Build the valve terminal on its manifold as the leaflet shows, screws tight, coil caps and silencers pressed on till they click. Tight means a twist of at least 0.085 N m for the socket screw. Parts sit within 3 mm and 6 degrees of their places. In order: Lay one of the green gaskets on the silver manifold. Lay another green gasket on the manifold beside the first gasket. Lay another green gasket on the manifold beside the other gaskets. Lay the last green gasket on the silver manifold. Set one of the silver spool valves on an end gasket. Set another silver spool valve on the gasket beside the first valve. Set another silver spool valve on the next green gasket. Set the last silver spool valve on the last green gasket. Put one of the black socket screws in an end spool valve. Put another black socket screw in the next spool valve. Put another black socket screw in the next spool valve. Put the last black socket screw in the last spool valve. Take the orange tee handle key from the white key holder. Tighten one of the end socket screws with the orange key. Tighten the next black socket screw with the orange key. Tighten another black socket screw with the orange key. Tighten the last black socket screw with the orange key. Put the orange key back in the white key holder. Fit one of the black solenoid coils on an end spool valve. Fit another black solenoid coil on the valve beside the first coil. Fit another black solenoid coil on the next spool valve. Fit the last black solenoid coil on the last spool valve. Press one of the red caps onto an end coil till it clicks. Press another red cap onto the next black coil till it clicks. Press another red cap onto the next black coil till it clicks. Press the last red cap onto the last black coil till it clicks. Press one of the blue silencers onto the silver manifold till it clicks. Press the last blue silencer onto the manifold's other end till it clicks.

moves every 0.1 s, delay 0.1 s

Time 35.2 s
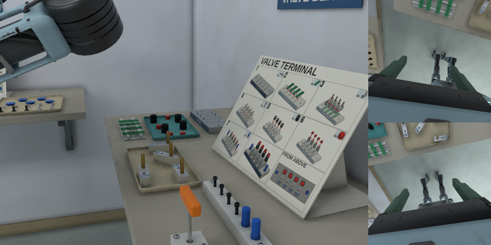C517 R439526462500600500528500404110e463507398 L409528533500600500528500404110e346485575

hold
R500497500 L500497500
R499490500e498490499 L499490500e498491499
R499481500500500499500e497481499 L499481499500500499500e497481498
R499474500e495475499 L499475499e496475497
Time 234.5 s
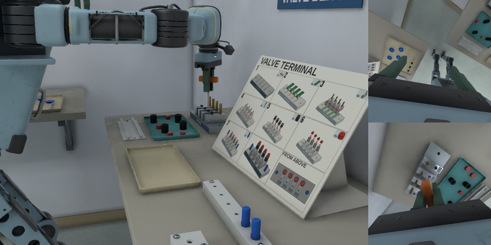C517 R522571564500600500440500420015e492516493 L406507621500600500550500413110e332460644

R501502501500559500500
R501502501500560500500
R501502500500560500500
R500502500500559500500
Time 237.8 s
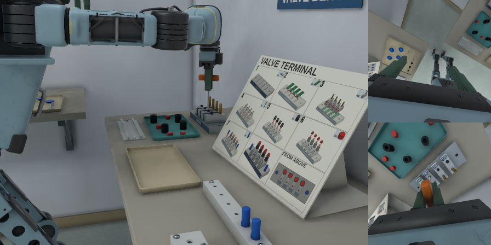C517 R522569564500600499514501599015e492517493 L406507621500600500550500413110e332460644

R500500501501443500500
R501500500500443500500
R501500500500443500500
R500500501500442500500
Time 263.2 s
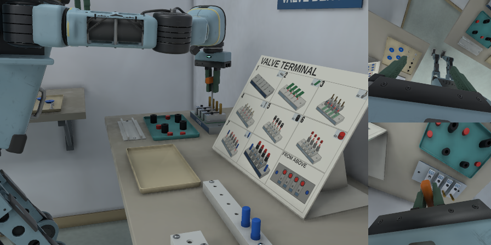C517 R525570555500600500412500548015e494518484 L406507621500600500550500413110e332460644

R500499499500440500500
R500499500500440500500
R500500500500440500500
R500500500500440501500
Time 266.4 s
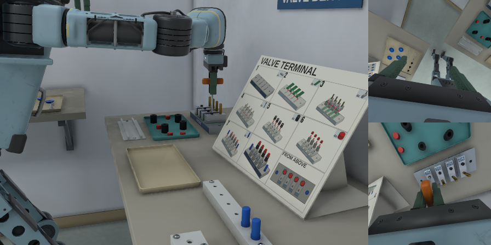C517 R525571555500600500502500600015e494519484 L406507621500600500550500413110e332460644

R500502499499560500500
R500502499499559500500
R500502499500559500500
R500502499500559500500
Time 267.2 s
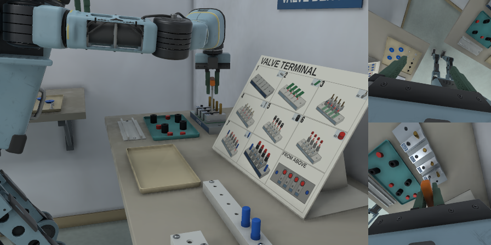C517 R525571555500600500600500491015e494521484 L406507621500600500550500413110e332460644

hold
R500499500
R500496500500497501500
R500495500500477501500
R500496500500455500500
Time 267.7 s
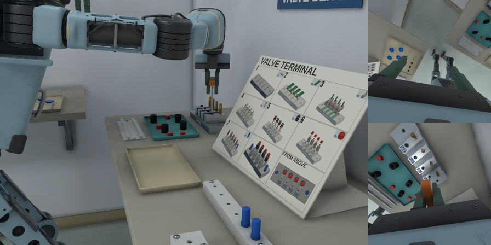C517 R525571555500600500600500490015e494521484 L406507621500600500550500413110e332460644

R501499500500444499500
R501500500500441500500
R501500500500440500500
R500500501500440500500
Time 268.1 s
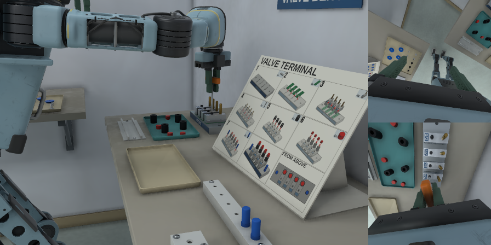C517 R525570555500600500579500561015e494520484 L406507621500600500550500413110e332460644

R500500501500440500500
R500500501500440500500
R500500500500440500500
R499500500500440500500
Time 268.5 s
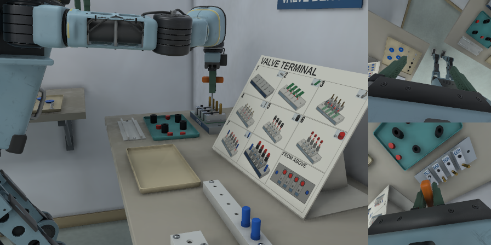C517 R525570555500600500502500600015e494519485 L406507621500600500550500413110e332460644

R499500500500440500500
R500500500500440500500
R500500500500440500500
R500500500500440500500
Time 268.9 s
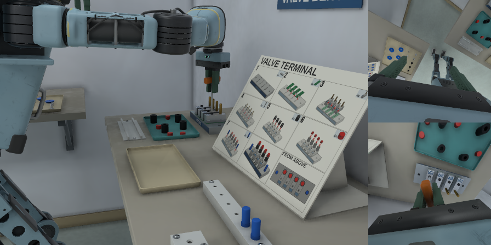C517 R525570555500600500424500565015e494518484 L406507621500600500550500413110e332460644

R499500500500440500500
R499500500500440501500
R500500500500440501500
R500500500500440500500e500495499
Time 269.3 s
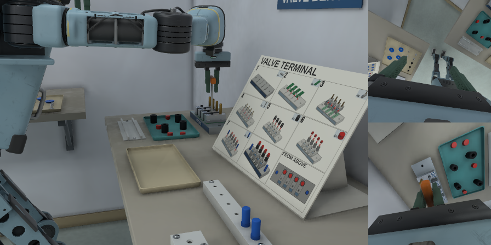C517 R524570555500600500402500481015e494518484 L406507621500600500550500413110e332460644

R500500500500440500500
R500499499500440500500
R500500499500440500500
R500499500500440500500
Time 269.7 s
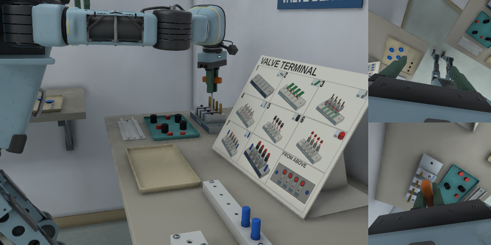C517 R525570555500600500453500412015e494516484 L406507621500600500550500413110e332460644

R500500500500440500500
R500501500500443500500
R500504500500463500500
R500506500500486500500
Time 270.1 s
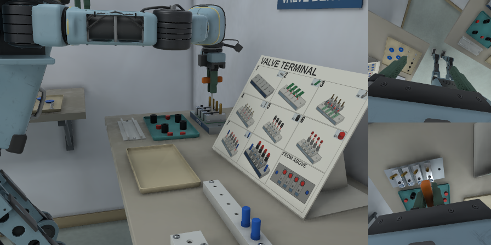C517 R525570555500600500537500407015e494516484 L406507621500600500550500413110e332460644

R500504500500502500500
R500502500500512500500
R500502500500530500500
R500502500500547500500
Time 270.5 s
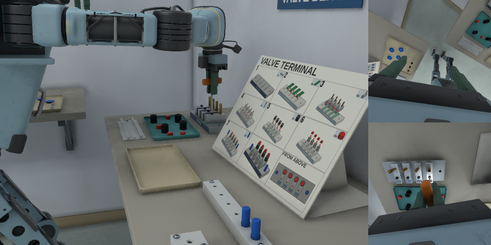C517 R525571555500600500542500409015e494517484 L406507621500600500550500413110e332460644

R500502500500556500500
R500502500500558500500
R500502500500558500500
R500502500500558500500
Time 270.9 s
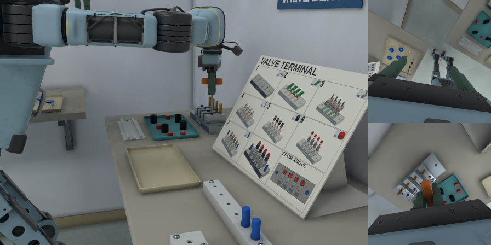C517 R525571555500600500468500405015e494517484 L406507621500600500550500413110e332460644

R500502500500558501500
R501502500500558501500e500499501
R500502500500558500500
R500502500500558500500
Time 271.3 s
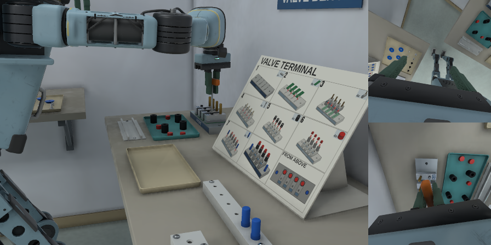C517 R525571555500600500408500461015e494518484 L406507621500600500550500413110e332460644

R500502500500558500500
R501502500500558500500
R500502500500558500500
R500502500500558500500
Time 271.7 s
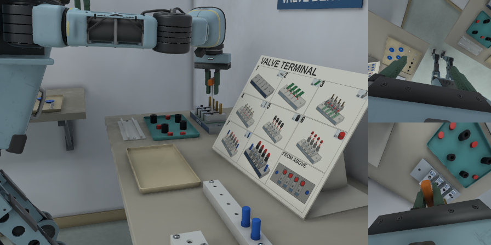C517 R525571555500600500410500543015e494518484 L406507621500600500550500413110e332460644

R500502500500558500500
R500502500500558500500
R500502500500558500500
R500502499500558500500
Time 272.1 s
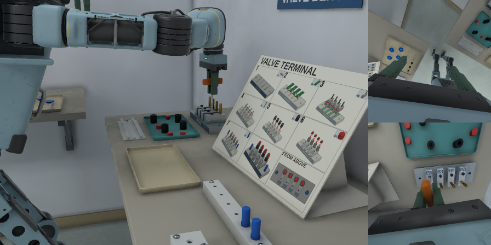C517 R525571555500600500473500596015e494519484 L406507621500600500550500413110e332460644

R500502499500558500500
R500502499500558500500
R500502499500558500500
R500502500500557500500
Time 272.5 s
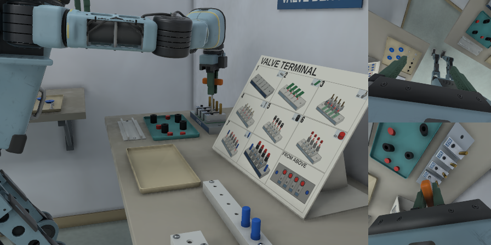C517 R525571555500600500554500584015e494520484 L406507621500600500550500413110e332460644

R500502499500549500500e500500499
R500502499500539500500
R500502499500524500500
hold
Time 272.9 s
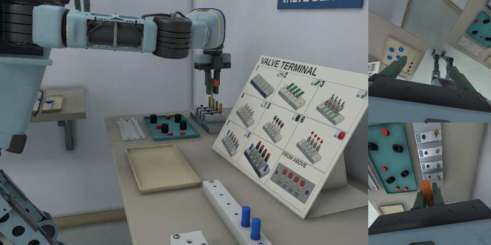C517 R525571555500600500596500529015e494520484 L406507621500600500550500413110e332460644

hold
hold
R500501499500497500500
R500500500500494500500
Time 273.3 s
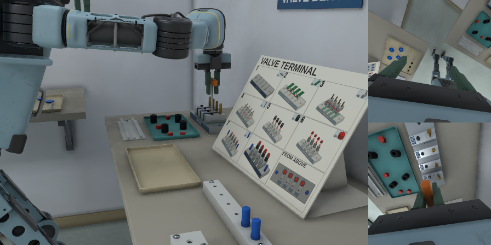C517 R525571555500600500598500522015e494521484 L406507621500600500550500413110e332460644

R500496500500495501500
R499490499
R495477495500498500500
R489469488500494500500
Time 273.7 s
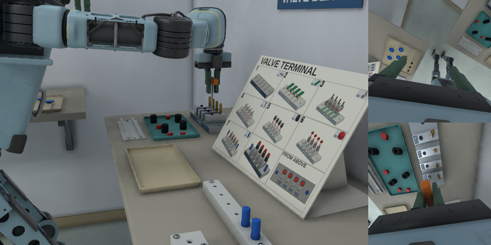C517 R525569555500600500596500528015e494520484 L406507621500600500550500413110e332460644

R476473476500483500500
R464483463500473500500
R462493452500468500500
R466498446499467501500
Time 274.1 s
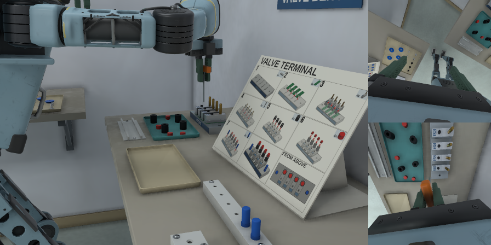C517 R515559545501600500587499549015e495516471 L406507622500600500550500413110e332460644

R473500442499468501500
R479500440499468501500
R486501437499469501500
R493502436499470501500
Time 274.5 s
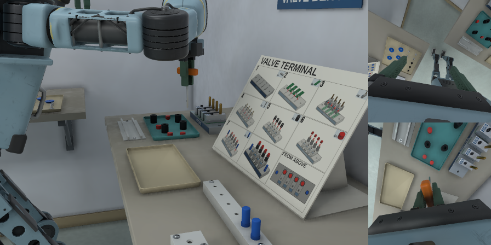C517 R503558521501600500555499584015e491517446 L406507621500600500550500413110e332460644

R498502436500470501500
R501501437500470501500
R502501437499470500500
R502501436499470500500
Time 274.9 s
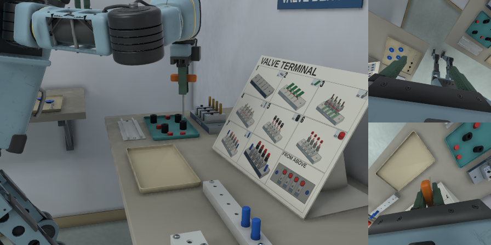C517 R501559494500600501513499599015e478516421 L406507621500600500550500413110e332460644

R501500436500470500500
R500499437500470500500
R500500437500470500500
R502500436499470500500e455491474
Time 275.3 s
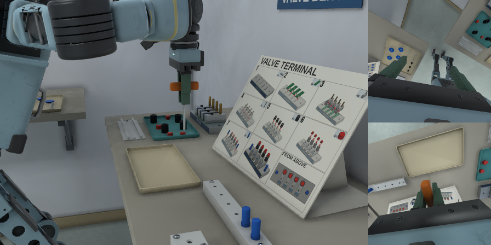C517 R501559466500600500469500595015e458511402 L406507621500600500550500413110e332460644

R503500435499470500500e457494479
R503500436500470500500e460496483
R502500436500470500500e466496488
R502500436499470500500e470495491
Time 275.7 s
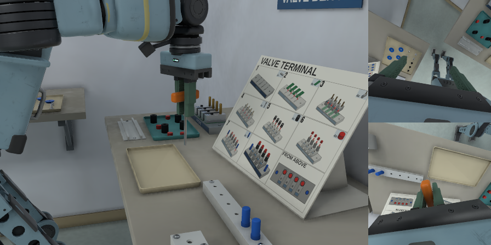C517 R502559439500600500431500573015e440508393 L406507621500600500550500413110e332460644

R502502436499470500500e477498494
R503501437499470500500
R504501436500469500500
R503501435500469500500
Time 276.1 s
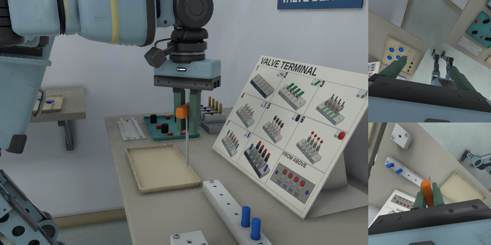C517 R503559411500600500407500537015e429506390 L406507621500600500550500413110e332460644

R503501436499470500500e497503499
R504505440499471499500
R503516451499475499500
R501527464499481500500
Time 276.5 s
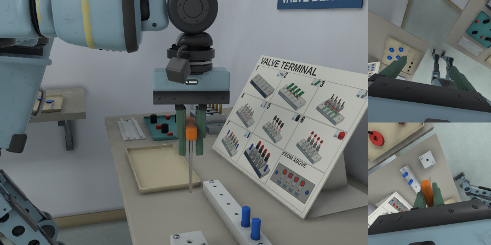C517 R504560384500600501400500493015e427507390 L406507621500600500550500413110e332460644

R501529480499489500500
R501526492
R501516499
hold
